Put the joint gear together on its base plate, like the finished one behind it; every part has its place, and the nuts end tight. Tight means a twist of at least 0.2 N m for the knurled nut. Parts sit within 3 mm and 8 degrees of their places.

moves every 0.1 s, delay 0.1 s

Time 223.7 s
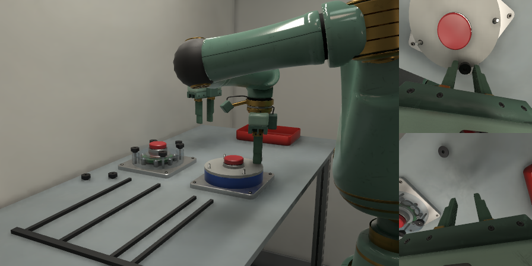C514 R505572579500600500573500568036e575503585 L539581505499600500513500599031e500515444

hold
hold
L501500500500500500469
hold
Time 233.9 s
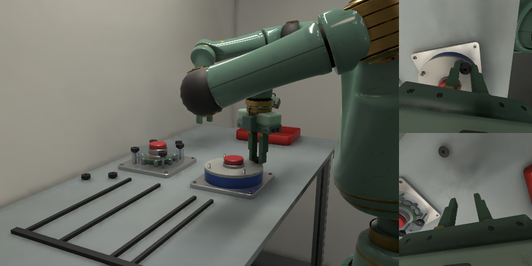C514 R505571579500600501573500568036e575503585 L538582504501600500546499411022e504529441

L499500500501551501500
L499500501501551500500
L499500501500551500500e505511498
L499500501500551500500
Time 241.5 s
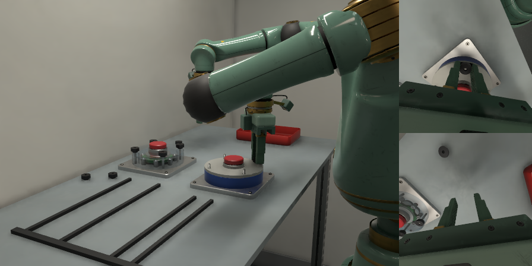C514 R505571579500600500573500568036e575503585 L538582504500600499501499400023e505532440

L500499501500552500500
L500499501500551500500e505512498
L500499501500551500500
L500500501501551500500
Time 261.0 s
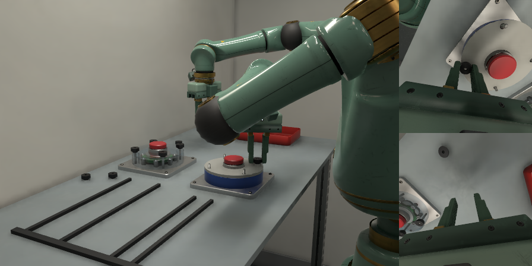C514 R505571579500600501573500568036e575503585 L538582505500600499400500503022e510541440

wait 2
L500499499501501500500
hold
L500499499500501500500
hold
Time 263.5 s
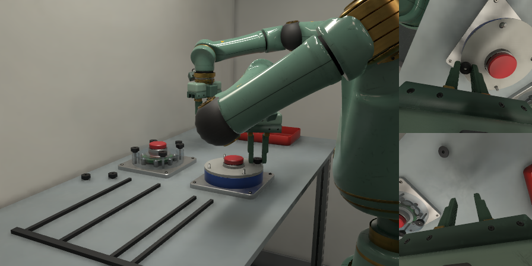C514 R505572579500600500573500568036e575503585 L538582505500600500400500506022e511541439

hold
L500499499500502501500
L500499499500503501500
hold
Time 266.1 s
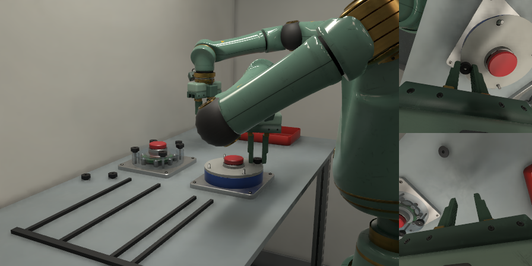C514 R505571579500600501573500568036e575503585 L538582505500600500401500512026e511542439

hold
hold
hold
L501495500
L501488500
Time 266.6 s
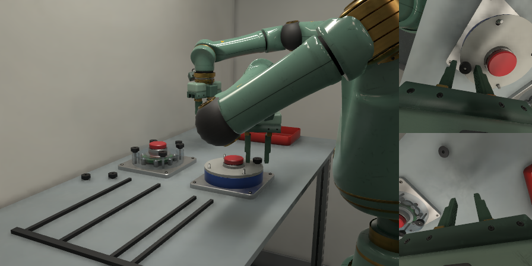C514 R505572579500600500573500568036e575503585 L538582505500600500401500512036e510541439

L501480500
L500474499
L496473498500492500500
L491478497500481500500e488478499
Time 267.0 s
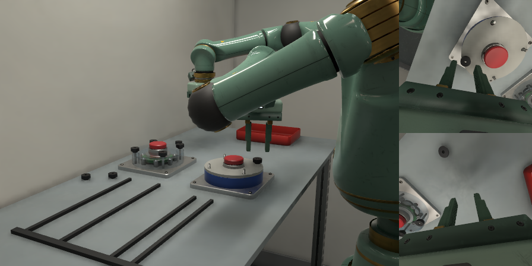C514 R505571579500600500573500568036e575503585 L538572505500600500400500508036e506532441

L486486496500470500500
L482493495500464500500
L480498495499460500500e492488488
L480500495500459500500
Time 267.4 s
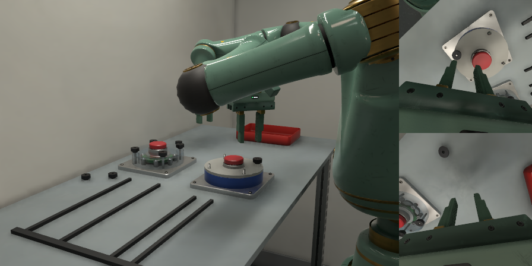C514 R505571579500600501573500568036e575503585 L530568503500600500409500459036e501525437

L480501495500459500500
L480500495500460500500
L480499495500460500500
L480499496500460500500e496491490
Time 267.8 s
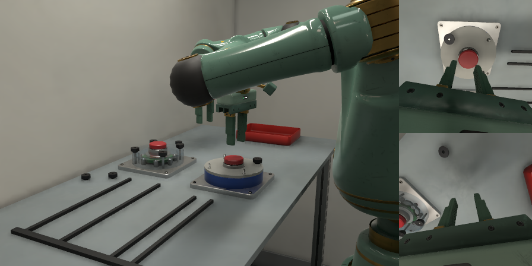C514 R505572579500600500573500568036e575503585 L521568501500600500449500414036e499520432

L480499496500459500500
L481499495500459500500
L481500495500460501500
L480500495500460501500
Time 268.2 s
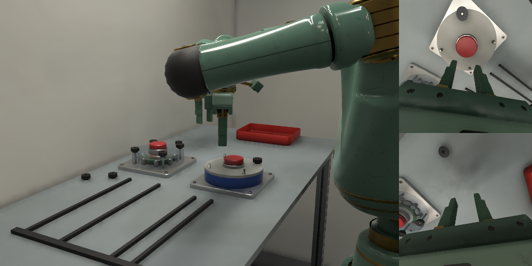C514 R505572579500600500573500568036e575503585 L513568498500600500507500400036e497516428

L480499495500460500500
L480499495500460500500e498493492
L480499495500459500500
L480499494500460500500
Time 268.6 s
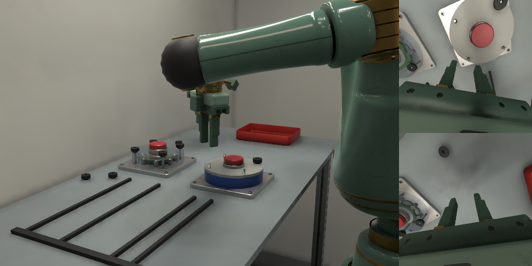C514 R505571579500600500573500568036e575503585 L504568496500600500563500422036e496512425

L480499494500459500500
L481499495500460500500
L481499495500460500500
L482499495500460501500
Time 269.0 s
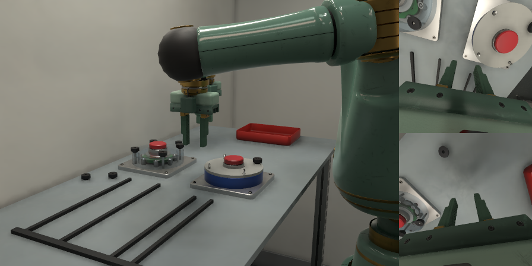C514 R505572579500600500573500568036e575503585 L496568494500600500596500472036e495508422

L482499494500459501500
L481499495500459500500
L480499495500460500500
L480499495500460500500
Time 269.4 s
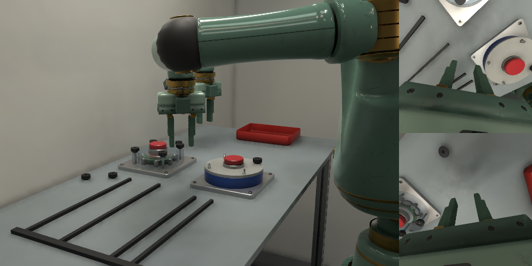C514 R505572579500600501573500568036e575503585 L488568492500600500595500532036e495505421

L482499495500461500500
L483498496501463501500
L485499497500468501500
L487499498500474500500
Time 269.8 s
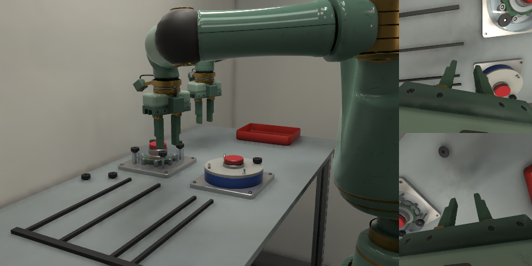C514 R505571579500600501573500568036e575503585 L480568490500600500565500576036e495502420

L491499498500480500500
L493500498500485500500
L496500499500492500500
hold
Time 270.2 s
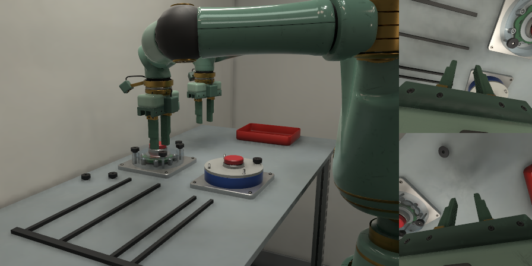C514 R505571579500600501573500568036e575503585 L477568490500600500546500589036e495501421

L501499499
hold
hold
hold
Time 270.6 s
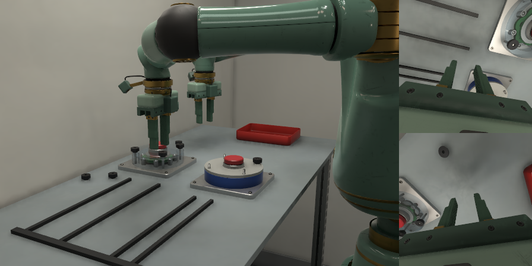C514 R505571579500600501573500568036e575503585 L477568489500600500546500589036e495501421

Re501502502 L500499500e499504499
hold
R500498500e501504504 L501499500e498504498
Re501504505 Le497504498
R501499500500500500500e501506507 Le496506498
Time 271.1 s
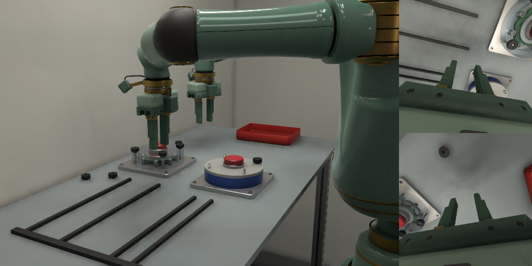C514 R505571579500600501573500568036e575505586 L477568489500600500546500589036e494503420

Re501505507 Le496505498
R501499499e501506507 L500498500500499500500e496506498
Re500507507 Le495507498
Re500508507 Le495508498
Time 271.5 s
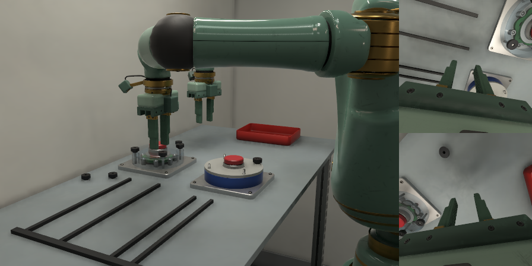C514 R505571579500600501573500568036e576507589 L477567490500600500545500589036e492506419

Re500509507 Le495508498
Re500509507 Le495508498
Re500509507 Le495508498
Re499509507 Le495508498
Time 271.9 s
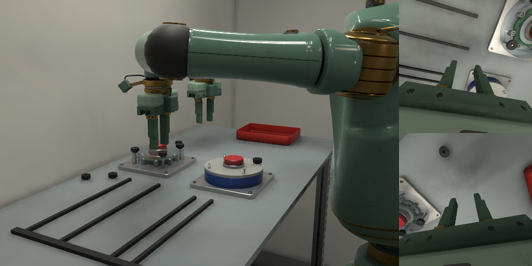C514 R505571579500600501573500568036e576511592 L477567490500600500545500589036e490509418

Re499510507 Le494509499
Re499510507 Le494510499
Re499511507 Le495510499
Re498511506 Le495509499
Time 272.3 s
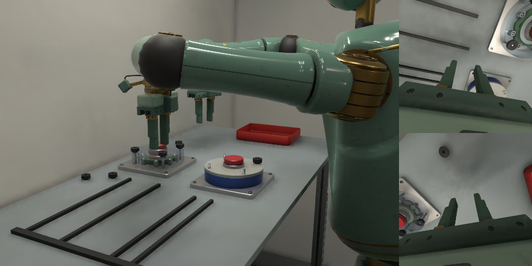C514 R505571579500600501573500568036e575516596 L477567490500600500545500589036e487514418

Re498510506 Le495508499
Re498511506 L501500499e495509500
Re498511505 Le495509500
R500500500e498509504 L501500500e496508500
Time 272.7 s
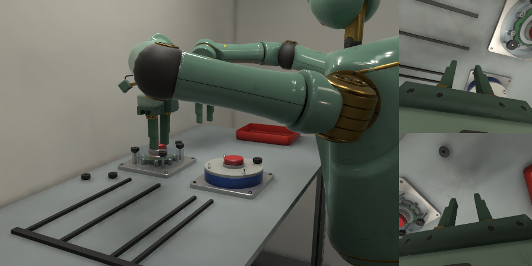C514 R505571579500600501573500568036e574520598 L477567489500600500545500589036e485517418

Re498508504 Le496507501
hold
Re499506503 L500501500e498505500
R501499499
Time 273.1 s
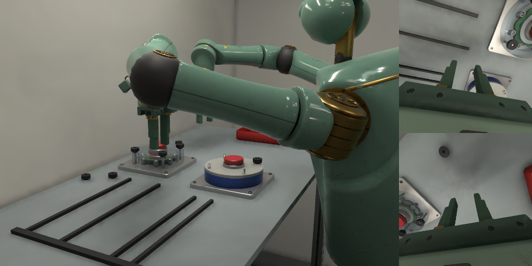C514 R504571580500600501573500568036e574523599 L477567490500600500545500589036e484519418

Re499506502 Le498505500
R500500500 L500500500
hold
hold
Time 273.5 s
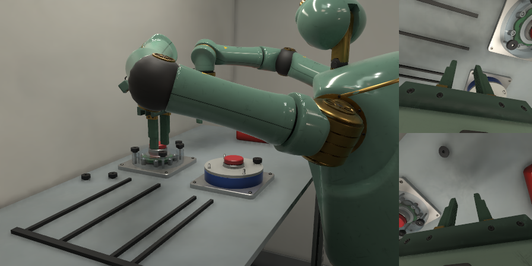C514 R505571579500600501573500568036e574524600 L477568490500600500545500589036e484521418

hold
R495502502 L495501503
R490503505 L489503507
R484504510500499500500 L482505511
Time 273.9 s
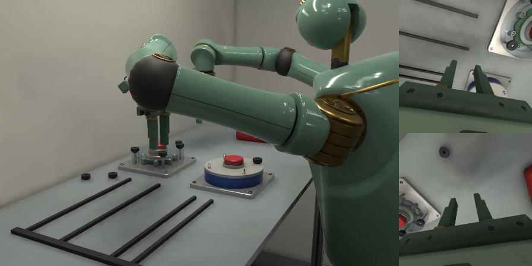C514 R503572580500600501573500568036e572524599 L475568490500600500545500589036e483521420

R478505513 L475506513
R471507517 L468507517
R467509519 L463509520
R470513518501499501500 L460510522
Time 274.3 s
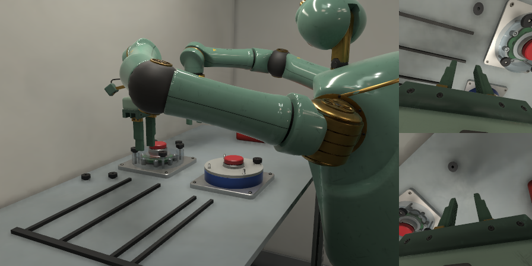C514 R493574586500600500573500569036e562526592 L464571497500600500545500589036e482525430

R475517514 L460510522
R484520509 L466514519
R492522504 L472520515
R497519502 L482524510
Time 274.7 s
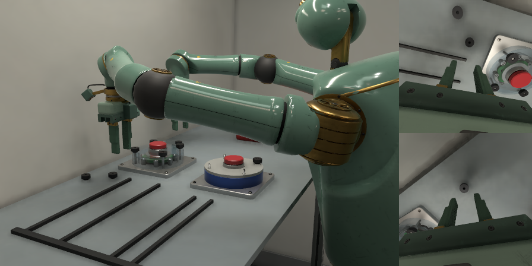C514 R483582591500600501572500569036e555531587 L448577505501600499545500589036e482531444

R499513501500500500500 L491525505
L496520502
R500501499 L498514502
L500508501
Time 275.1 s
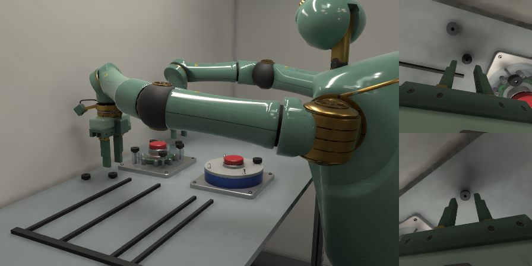C514 R483587592500600501572500569036e555533586 L444586507500600500545500589036e482536447

hold
R501499500
hold
hold
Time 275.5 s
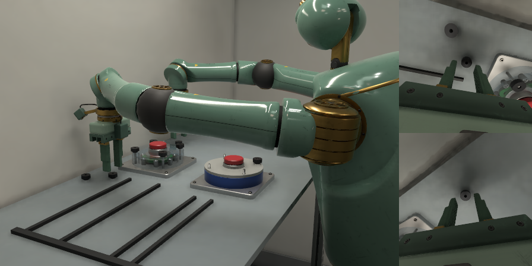C514 R483587592500600501572500569036e555533586 L444588508500600500545500589036e482537447

R501501500 L500501501
R501504500 L500503501
R501507500 L501506501
R501508500 L500508501
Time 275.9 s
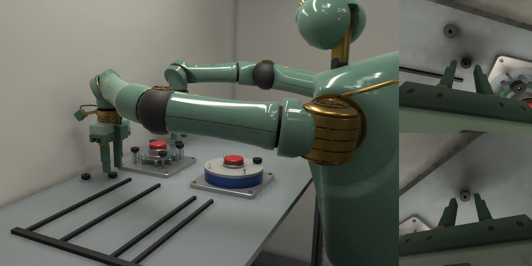C514 R483589592500600501572500569036e555534587 L444589508500600500545500589036e482538447

R501508500 L500508501
R501508500 L501507501
R501506500 L501505500
R501504500 L501504499
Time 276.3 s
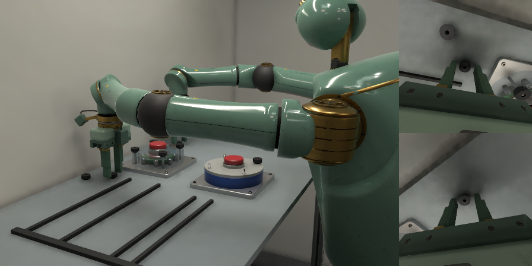C514 R483593592500600501572500569036e555536587 L444593508500600500545500589036e482540448

hold
hold
hold
R501499499500500500464 L500499500500500500464
hold
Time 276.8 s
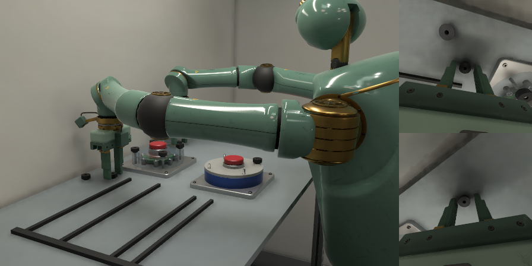C514 R483593592500600501572500569036e555537587 L444593508500600500545500589036e482540447

hold
hold
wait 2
R501494499 L501493500
R502487499 L501486500
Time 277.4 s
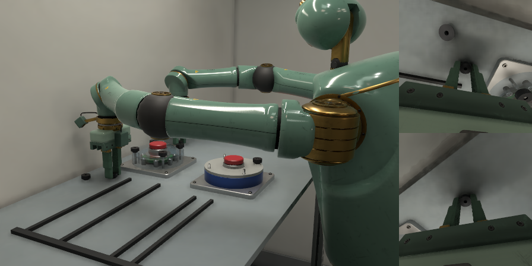C514 R483593592500600501572500569022e555536588 L444593508500600500545500589023e482540448

R503480498 L501479499
R504475497 L501473499
R509471493500499500500 L502466500
R515470488500497500500 L505463501
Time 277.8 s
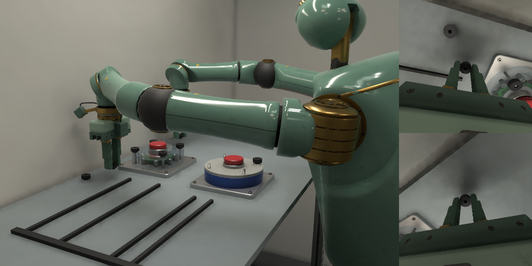C514 R484584591500600501572500569022e557530589 L444584508500600500545500589023e483534448

R523478482500494500500 L517470498500498500500
R529488478500492500500 L530481493500495500500
R531493475500491499500e524498519 L538491490500494500500
R532493474499491499500 L542497489500494499500
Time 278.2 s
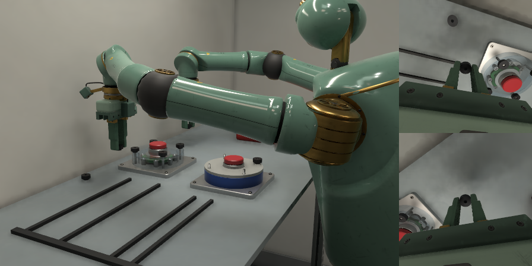C514 R494576583499600502565500576022e567526596 L452573507499600500541500591023e482527440

R530495474499492499500 L542500489500494499500
R530494473499492499500 L542498489500493499500
R530495474500492499500 L542499489499493499500
R528495478500492500500 L542500490499493499500
